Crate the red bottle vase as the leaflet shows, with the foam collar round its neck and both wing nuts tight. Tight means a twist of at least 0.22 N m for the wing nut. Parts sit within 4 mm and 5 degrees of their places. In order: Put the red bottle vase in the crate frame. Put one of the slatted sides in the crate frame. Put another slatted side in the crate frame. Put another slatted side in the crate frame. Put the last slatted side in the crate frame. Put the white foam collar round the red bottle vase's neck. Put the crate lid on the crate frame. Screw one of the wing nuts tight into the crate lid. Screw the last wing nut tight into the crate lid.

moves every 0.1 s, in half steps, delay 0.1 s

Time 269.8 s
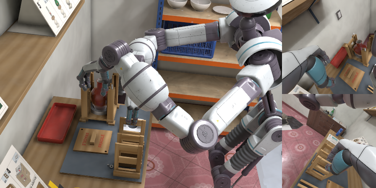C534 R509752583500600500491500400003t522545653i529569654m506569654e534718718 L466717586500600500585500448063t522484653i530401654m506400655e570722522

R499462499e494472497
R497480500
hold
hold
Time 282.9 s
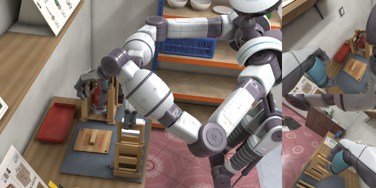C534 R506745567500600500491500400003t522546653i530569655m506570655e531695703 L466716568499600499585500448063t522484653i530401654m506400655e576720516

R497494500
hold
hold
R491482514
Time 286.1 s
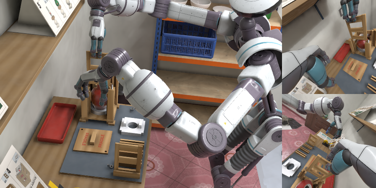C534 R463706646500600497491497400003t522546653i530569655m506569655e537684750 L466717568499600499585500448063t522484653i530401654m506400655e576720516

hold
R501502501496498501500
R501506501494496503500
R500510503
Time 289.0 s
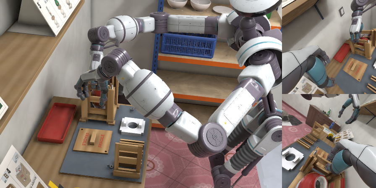C534 R463753646499600494493494400003t522546653i529569654m506569655e540710755 L466717568500600499585500448063t522484653i530401654m506400655e576720516

R501510499t500503499i500498499m500499499
R500508497t500499500i500501500m500501500
hold
Ri500501500m500501500
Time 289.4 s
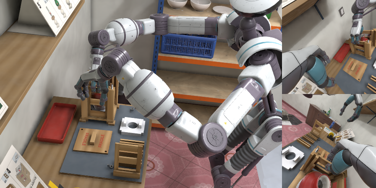C534 R463756646498600494493494400005t522545653i529570654m506570654e540711754 L466717568500600499585500448063t522484653i530401654m506400655e576720516

Rt500499500i500501500m500501500
Rt500497500i500503500m500503500
Rt500493500i500506500m500507500
Rt500495500m500506500
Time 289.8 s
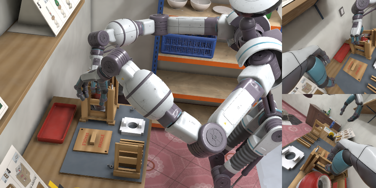C534 R463757645499600494493494400008t522543653i529572654m506572655e540712754 L466717568500600499585500448063t522484653i530401654m506400655e576720516

Rt500498500
R501488499t500499500 L500500489
R503464500t500496500i500504500m500504500 L500500466
R504436496t500495500i501505500m500505500 L500500443
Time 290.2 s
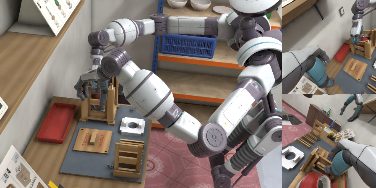C534 R463756645499600494493494400019t522538653i529577654m506577655e540711754 L466717567500600499585500448063t522484653i530401654m506400655e576720516

R507418487e490450496 L502504428501500499500
R514420466503500500500e487450482 L502504425
R526446435i500501500e485466465 L502502436
R537478412501500499500e483482455 L502500459
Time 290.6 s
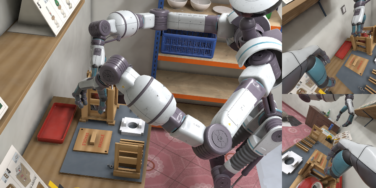C534 R464740642498600495493494400028t522534653i530582654m506582655e538703753 L466717553500600500585500447063t522484653i530401654m506400655e580719512

R541494405501502499500 L500502480
R546500404501502499500
R551506404
R550508403e489492446
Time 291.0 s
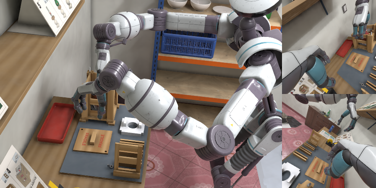C534 R473738622499600496492496400028t522534653i530582654m506582655e535700743 L466717547500600500585500448063t522484653i530401654m506400655e582718511

R546510401501500501500
R546510401
R548516404501500499500
R548514407e493496434
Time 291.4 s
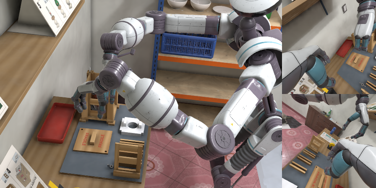C534 R483740601499600498492498400029t522534653i530582654m506582655e532699729 L466717547500600500585500448063t522484653i530401654m506400655e582718511

R546514407e496492431
R543514410501502501500
R543514407
R546516404e502486422
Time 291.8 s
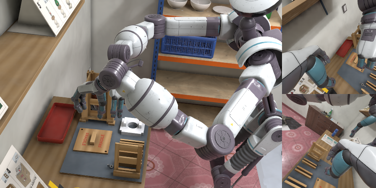C534 R493743581500600499491499400029t522534653i530582654m506582655e531698713 L466717548500600500585500448063t522484653i530401654m506400655e582718511

R546516404500500500500e505466422
R544514408e509472421
R541518414e512492421
R533528434500500500500
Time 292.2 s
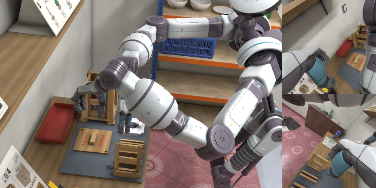C534 R502746560500600500491500400029t522534653i530582654m506582655e532693696 L466717547500600500585500448063t522484653i530401654m506400655e582718511

R516540465
R501536487
R499520499
hold
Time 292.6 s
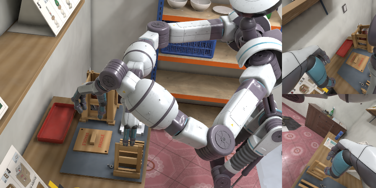C534 R507754551501600500491500400029t522534653i530582654m506582655e534697686 L466717547500600500585500448063t522484653i530401654m506400655e582718511

hold
hold
hold
R493522499501502501500
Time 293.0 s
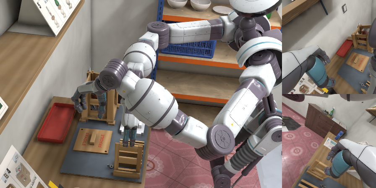C534 R507754551500600500491500400029t522534653i530582654m506582655e534697687 L466717548500600500585500448063t522484653i530401654m506400655e582718511

R487540496t500502500i500499500m500498500
R492544497t500501500m500499500
R499536499t500504499i500498499m500499499
R500520500t500501500i500499500m500498500
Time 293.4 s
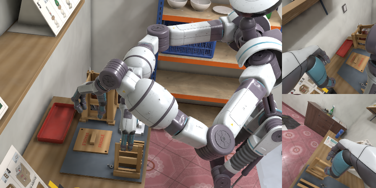C534 R505760550500600501490501400027t522535653i530582654m506581655e535701685 L466717548500600500585500448063t522484653i530401654m506400655e582718511

Rt499500500m499500500
Rt500504499i500498500m500499500
Rt499500500i500500501m500499500
Rt500503500i500497500m500495500
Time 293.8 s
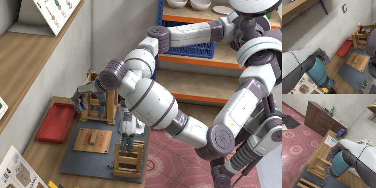C534 R505763550500600501490500400022t521537653i530580654m506580654e535702685 L466717548500600500585500448063t522484653i530401654m506400655e582718511

Rt500502501i500496500
Ri500494500m500495500
Rt500504500i500495500m500495500
Rt500505500i500495500m500495500
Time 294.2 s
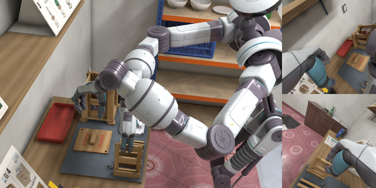C534 R505763550500600501490501400015t522539653i530575655m506575654e535702685 L466717547500600500585500448063t522484653i530401654m506400655e582718511

Rt500505500i500494500m500495500
Rt500504500i500495500m500495500
Rt500505500i500494500m500495500
Rt500503499i500498499m500499499
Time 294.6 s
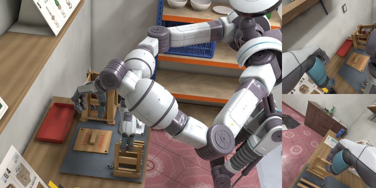C534 R505763550500600501490500400006t522543654i530569655m506569655e535702685 L466717548500600500585500448063t522484653i530401654m506400655e582718511

Rt501508497i500496498m500498498
R500502500t501514495i499493496m501497497
Rt501515495i499491497m501496498
hold
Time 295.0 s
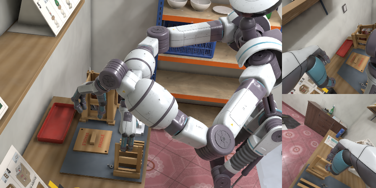C534 R505763550500600501490501400004t522545653i530569654m506569654e535702685 L466717547500600500585500448063t522484653i530401654m506400655e582718511

Rt501513496i500491497m500495498
hold
R500498500
R501490499e499488499
R500478497e499480499
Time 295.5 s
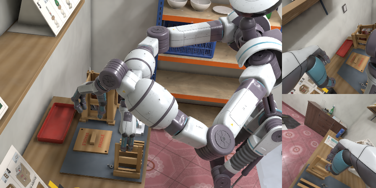C534 R505763550500600500490500400003t521545653i530568655m506569654e535702685 L466717548500600500585500448063t522484653i530401654m506400655e582718511

R500460497e499476499
R499446499e499472501
R497436503e497466503
R497434506e497464506
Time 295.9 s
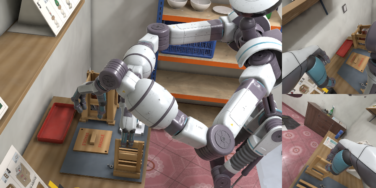C534 R505755550500600500490500400003t521545653i530568655m506569654e534697685 L466717547500600500585500448063t522484653i530401654m506400655e582718511

R499442504e499470504
R501458501e500478500
R501480499e501488501
hold
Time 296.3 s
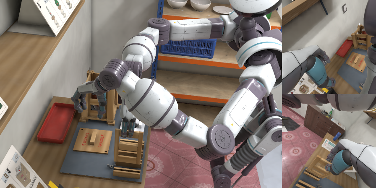C534 R505743551500600500490500400003t521545653i530568655m506569654e534691686 L466717548500600500585500448063t522484653i530401654m506400655e582718511

hold
hold
L507508524
R503500500 L517520551
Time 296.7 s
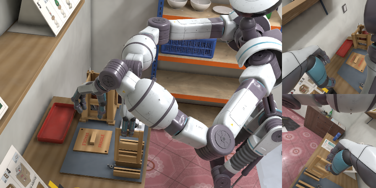C534 R505743550500600500490500400003t521545653i530568655m506569654e534690686 L466717547500600500585500448063t522484653i530401654m506400655e582718511

L527532572
L532536586
L531534579e516518496
L520520545
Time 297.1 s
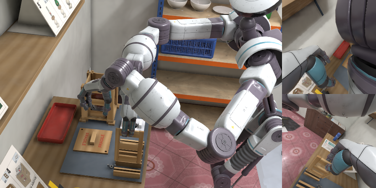C534 R505743550500600501490501400003t521545653i530568655m506569654e534691686 L471723562500600500585500448063t522484653i530401654m506400655e584722511

L507506513
hold
hold
hold
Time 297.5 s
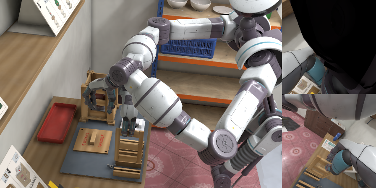C534 R505743550500600501490500400003t521545653i530568655m506569654e534691686 L474726567500600500585500448063t522484653i530401654m506400655e585723510

R496496516500506500500
R493490533500512500500
R490486541499516501500
R493486541500516500500
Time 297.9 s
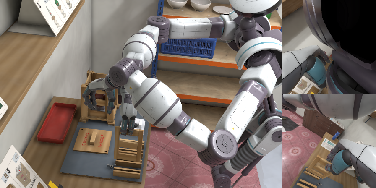C534 R504742553500600501486501401003t521545653i530568655m506569654e533689689 L474726567500600500585500448063t522484653i530401654m506400655e585723510

R490488541500516500500e493476544
R489486540500516500500e494474542
R490484541500516500500e496476544
R493486544501516499500e497478542 L500498500
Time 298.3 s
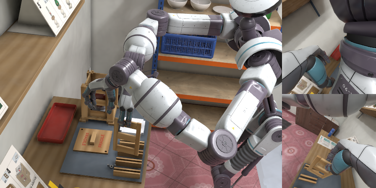C534 R502739562499600500474500404003t521545653i530568655m506569654e532685699 L474726567500600500585500448063t522484653i530401654m506400655e585723510

R493488544501518499500e498480544
R490486544500518500500e500478545
R490484544500516500500
R490484544500516500500
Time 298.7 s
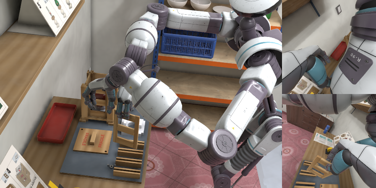C534 R500736572499600500461500408003t521545653i530568654m506569654e531680709 L474726567500600500585500448063t522484653i530401654m506400655e585723510

R490486541500516500500
R490486538500516500500
R491486537501518499500
R493488538501518499500e504476533
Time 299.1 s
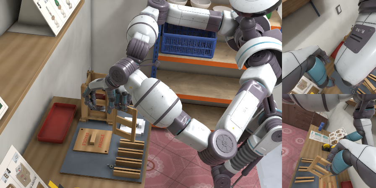C534 R498733581499600500450499413003t521545653i530568654m506569654e532677717 L474726567500600500585500448063t522484653i530401654m506400655e585723510

R491486540500516500500e504476530
R489484540500516500500e506480534
R489484542500516500500
R490486544501516501500
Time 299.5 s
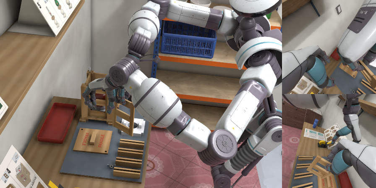C534 R496730589499600500439499420003t521545653i530568654m506569654e533672724 L474726567500600500585500448063t522484653i530401654m506400655e585723510

R489486542501518501500
R491484540500518500500
R493486541501516499500t502514496m500496499
R493486541501516499500e508480528
